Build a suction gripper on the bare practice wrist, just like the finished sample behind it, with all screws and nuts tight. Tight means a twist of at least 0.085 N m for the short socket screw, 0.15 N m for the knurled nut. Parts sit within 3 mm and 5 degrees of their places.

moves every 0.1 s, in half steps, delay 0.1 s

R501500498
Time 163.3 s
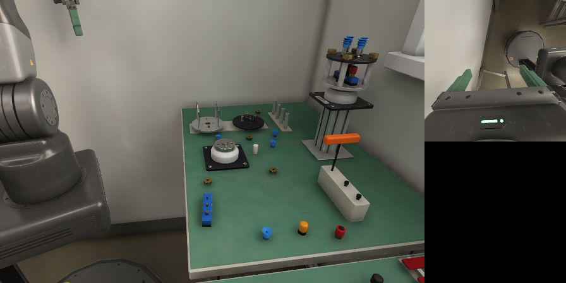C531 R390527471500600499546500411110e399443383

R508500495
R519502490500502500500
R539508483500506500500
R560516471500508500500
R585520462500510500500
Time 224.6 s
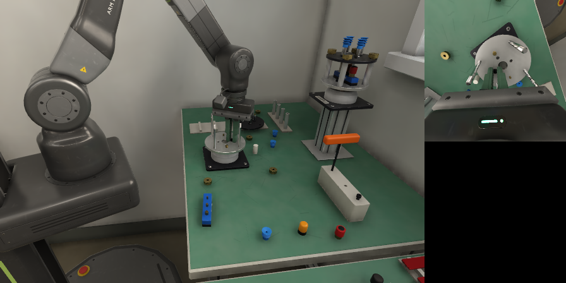C531 R515596412499600501418499557008e469458405

R499500497498536499500
R499500497498512499500
hold
R498500499
hold
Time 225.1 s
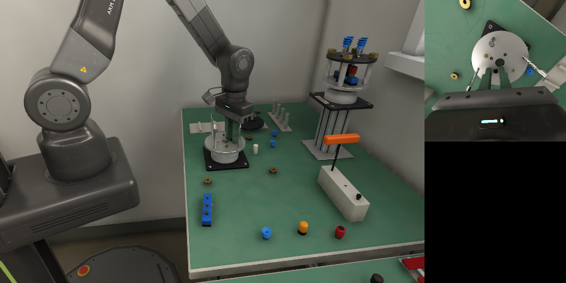C531 R516596411500600500436500576017e469458406

hold
hold
R498500499500452500500
R500498500500402500500
R498498499500384500500
R498498499502382501500
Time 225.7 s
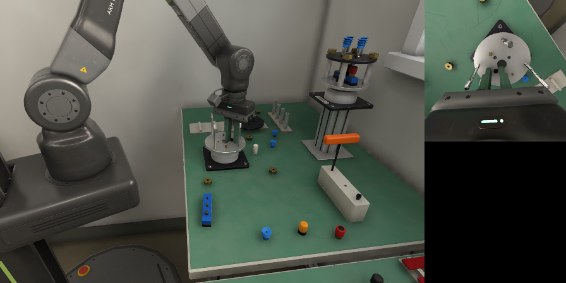C531 R516596412500600500408500539017e469458406

R498498499502382501500
R498500499501384498500
R497500501501384498500
R497498501500382500500
R498498499500382500500
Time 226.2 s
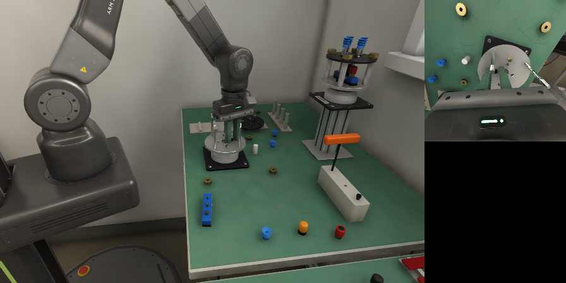C531 R515596412500600500425500434017e469458406

R498498499500382500500
R498498499500384500500
R498498499500384500500
R498498499500382500500
R498498499500382500500
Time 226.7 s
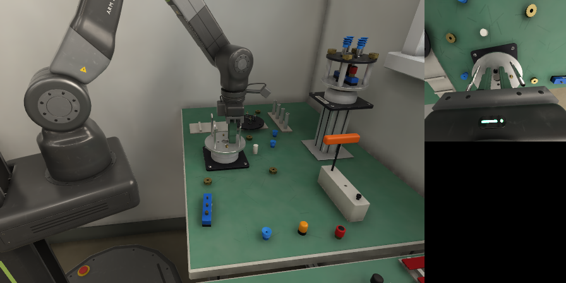C531 R515596411500600500526500403017e469458405

R498498499500384500500
R498498499500384500500
R498500499500382500500
R496500499500382500500
R496498499501382498500
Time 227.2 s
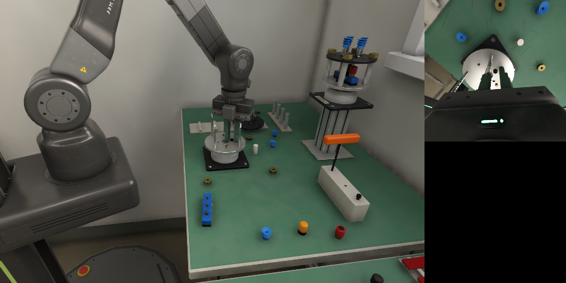C531 R515596411500600500598500480017e469458405

R498498499501384498500
R498498499500384500500
R498498499500382500500
R498500499500382500500
R498500499500390500483
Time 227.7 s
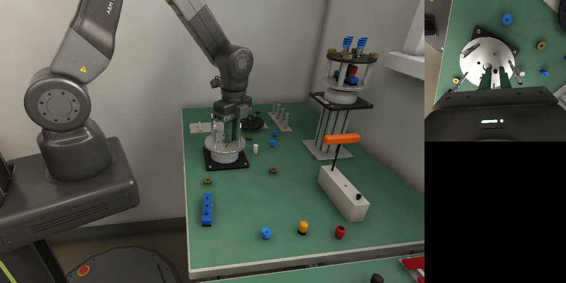C531 R515596412500600500561500579017e469458405

R501498498500426500500
R501498498
R499498497501538498500
R499498497501590498500
R496498499500612500500
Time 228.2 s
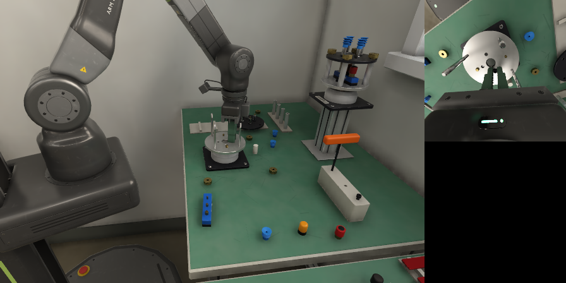C531 R516596412501600500542499591008e469458405

R496498499500618500500
R498500499500618500500
R497500501500618500500
R497500501500618500500
R498500499500618500500
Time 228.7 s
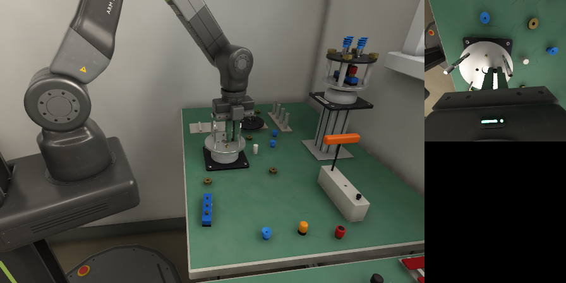C531 R516596411501600499600499502008e468458405

R497500501502618501500
R499500502502616501500
R499500502500616500500
R499500502500618500500
R499500502500618500500
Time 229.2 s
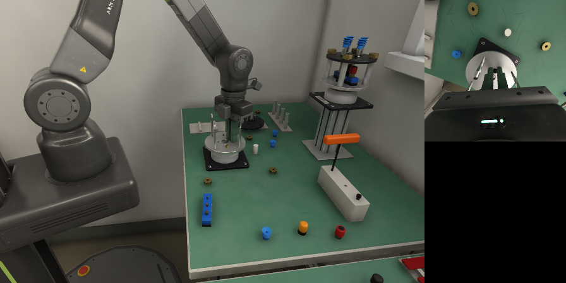C531 R515596411500600499546499411008e469458406

R500500500501616498500
R498500499501616498500
R498500499500618500500
R498498499502618501500
R498498499501616498500
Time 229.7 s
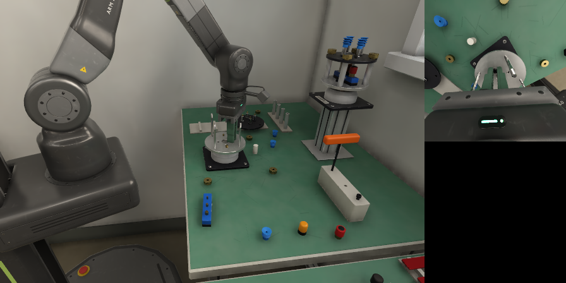C531 R515596411499600500441499419008e469458406

R498498499500616500500
R498498499500618500500
R498498499500618500500
R496498499500618500500
R496498499500618500500
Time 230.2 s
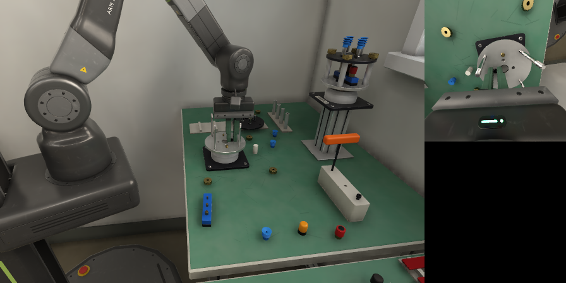C531 R515596412499600500401499517008e469458405

R496498500500610500515
R497498501500576500508
R498500499500536500500
R496500499500512500500
hold
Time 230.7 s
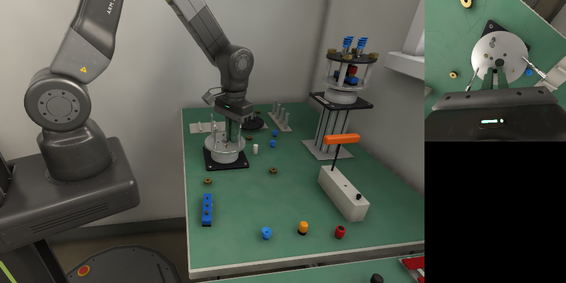C531 R515596412500600501435499576017e469458405

hold
hold
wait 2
R500484500
R500468500
R499444497
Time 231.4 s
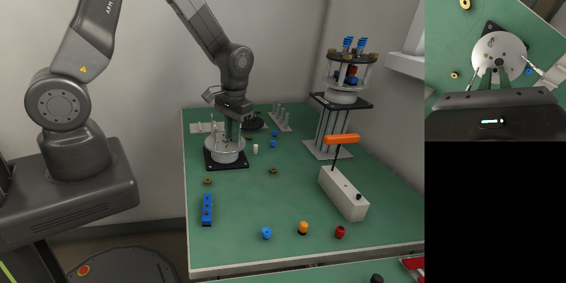C531 R515593412500600501435499576017e466456404

R499420497
R499394497
R499378497500498500500
R504372495500492500500
R511374489500486500500
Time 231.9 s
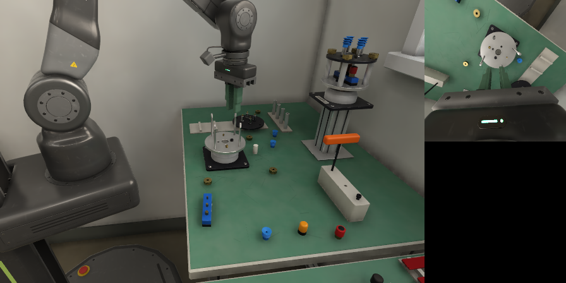C531 R516564411500600501433500574017e447446394

R521380478499474502500
R533390463499458502505
R550424446500438500500
R566462433498422499500
R576496430497416501500
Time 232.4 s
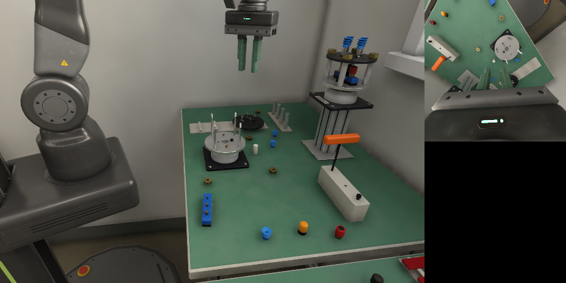C531 R527540399500600501407500536022e443444388

R577516433499416502500
R573532432500416500500
R572542429501416498500
R574550430499416497500
R575552432499418497500
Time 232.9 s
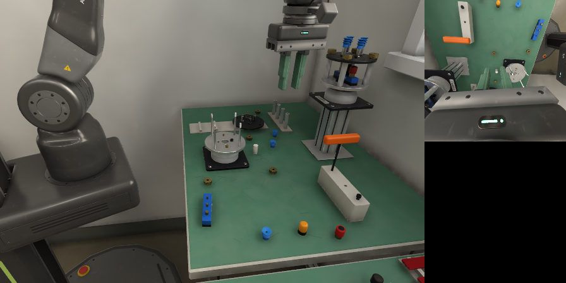C531 R548549380499600500409499458022e464452385

R574554434500420500500
R571558433500420500500
R568562434499420497500
R565564437499422497500
R559570441499426497500
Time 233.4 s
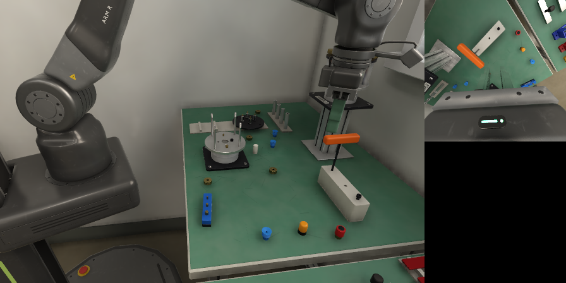C531 R568566362499600500462500407022e487466378

R555578446501430498500
R547584456501442498500
R536586467498454499500
R520572482498470499500
R507552492499486497500
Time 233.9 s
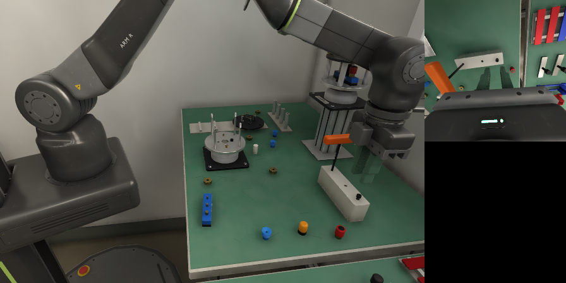C531 R580588351499600500511500401022e502483373

R501530496
R500514500
R499506502
R499502502
hold
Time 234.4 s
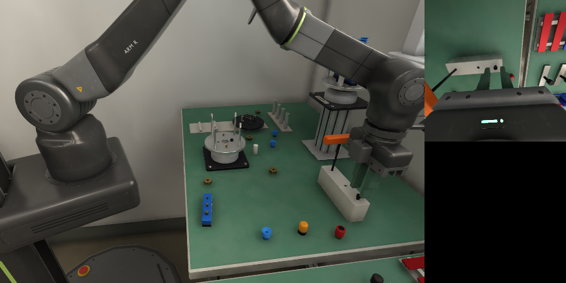C531 R580593350500600500512500401022e504486372

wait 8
R497502501
R497508501
R497512501
R500512500500500500478
R500508500
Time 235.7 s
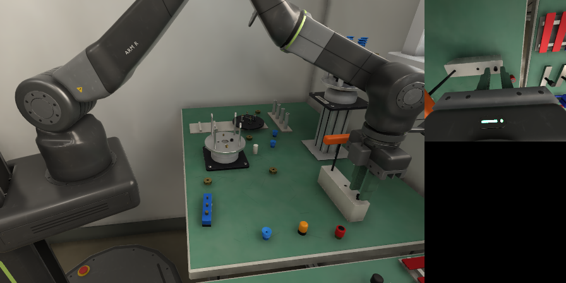C531 R581595350500600500512500401022e505487372

R498504499
hold
hold
hold
hold
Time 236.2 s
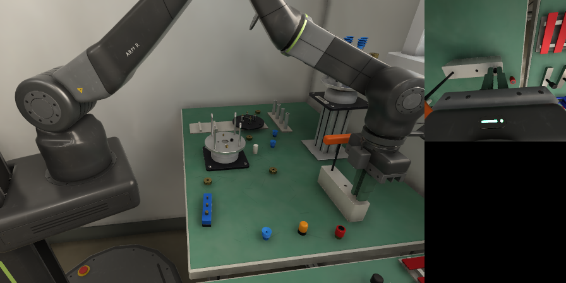C531 R581597350500600500512500401008e506487372

hold
R499494502
R499490502
R499484502
R497476501500498500500
R487460506500490500500
R475446516500478500500
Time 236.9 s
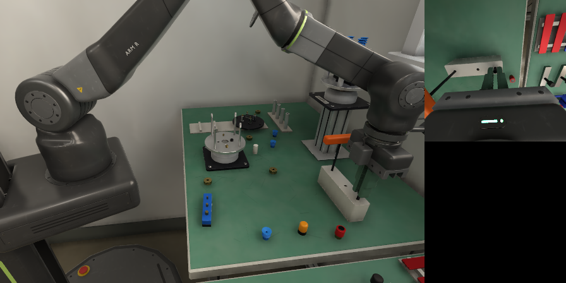C531 R581593351500600500514500401008e503484373

R457438535500454500500
R442440551500432500500
R434446556500418500500
R427454556500412500500
R427464556499410502500
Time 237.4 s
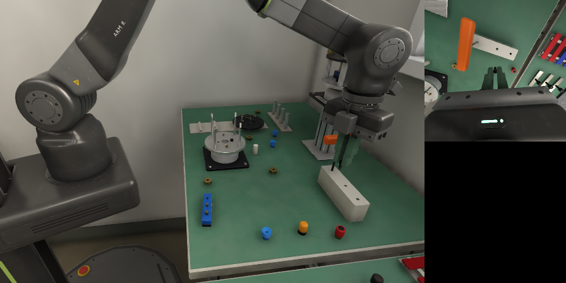C531 R567578362501600500565499424008e488468379

R429472557499410502500
R429476557500408500500
R427476558502408501500
R423478561500408500500
R423482563500408500500
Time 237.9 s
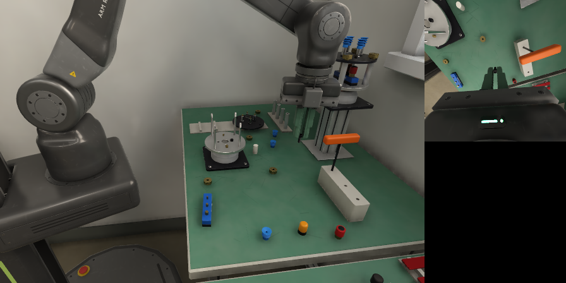C531 R548570377501600500600499501008e471456386

R425486561499408502500
R427488556499408502500
R426492555502408501500
R422496558502408501500
R418502559500408500500
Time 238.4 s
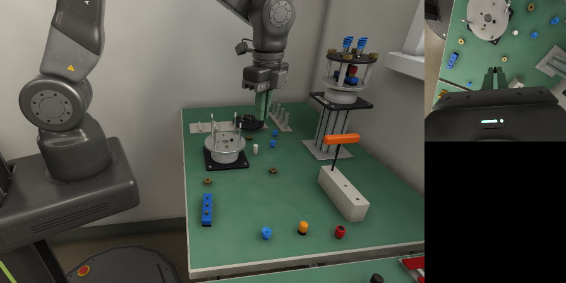C531 R528568394500600500563500578008e455448391

R418508557500408500500
R422522554502410501500
R431538551501416503500
R450564541502436501500
R469582527502460501500
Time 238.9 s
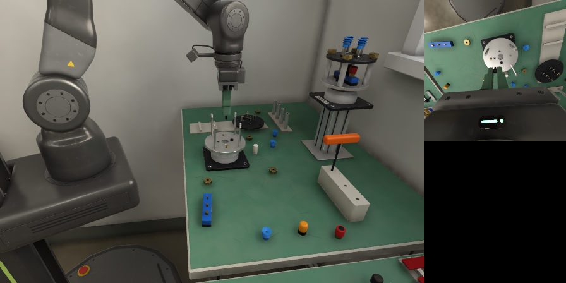C531 R507574409500600500485500599008e449447396

R485576511500482500500
R496554500500494500500
R499530497
R499514497
R499504497
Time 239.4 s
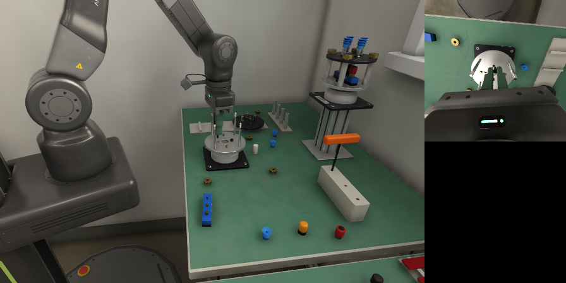C531 R505590411500600500472500596008e458452403

hold
hold
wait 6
R499500497
hold
hold
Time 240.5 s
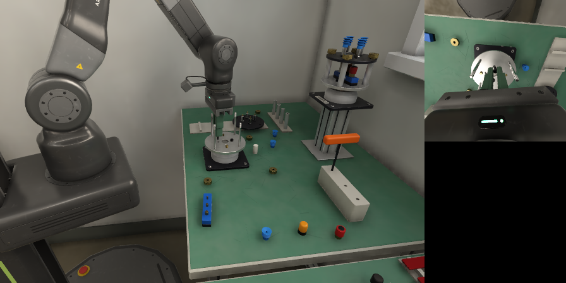C531 R505590411500600500472500596008e459452403

hold
R499504497
R500508496
R499506497
R498504499
R498502499
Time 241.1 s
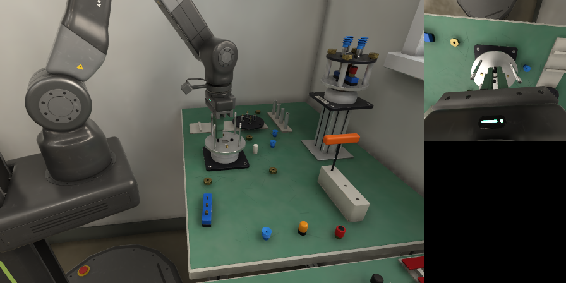C531 R505592410500600500472500596008e460453403

R498502499
hold
R498502499
R499504497
R501504498
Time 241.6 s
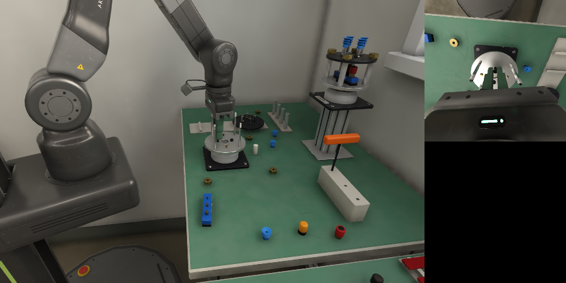C531 R505593410500600500472500596008e461453404

hold
hold
hold
R498502499
R499506497
R498506499
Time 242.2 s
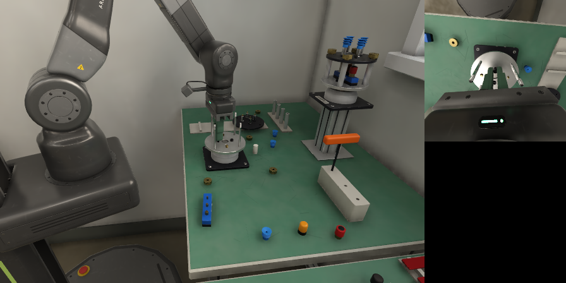C531 R505594410500600500472500596008e462454404

R498504499
R498504499
R499506497
hold
hold
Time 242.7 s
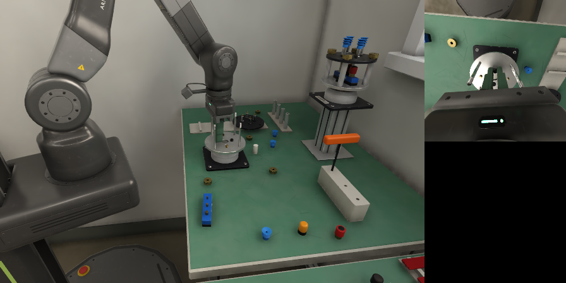C531 R505595410500600500472500596008e462454404

R499504497500550500500
R499504497500598500500
R499504497500616500500
R499504497498618499500
R499504497500618500500
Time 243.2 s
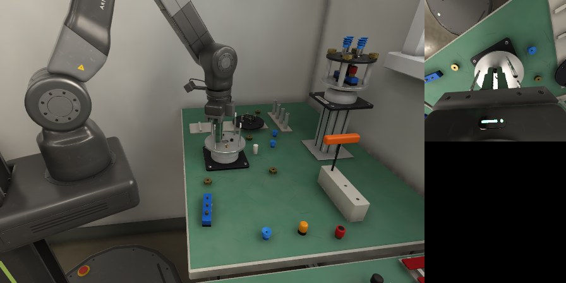C531 R505595410501600500550499587008e462454404

R499504497500618500500
R499504497499618502500
R499504497499618502500
R499504497500618500500
R499502497500618500500
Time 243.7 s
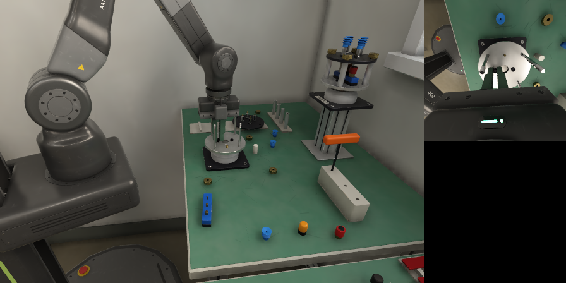C531 R505595410501600500600499495008e462454404

R499502497500618500500
R501502498499618502500
R501502498499618502500
R501502498500618500500
R501502498500618500500
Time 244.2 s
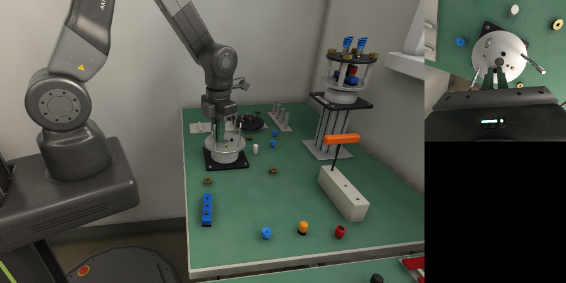C531 R505595410500600500540500408008e463454404

R501502498500618500500
R501502498498618499500
R499502497498618499500
R499502497500618500500
R501502498501618498500
